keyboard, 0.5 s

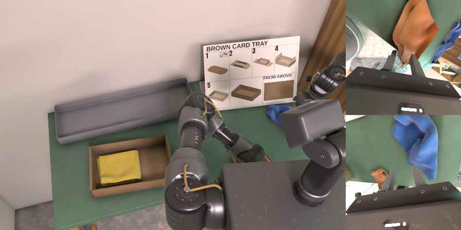R 475 1092 830, -34 94 -6, 91 34 25, 43. L 308 1182 612, 39 79 47, 51 -61 61, 37. Base. Camera 1203, -2 79 61, 100 2 0

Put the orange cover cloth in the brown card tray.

L> a3 r7 w2 x7
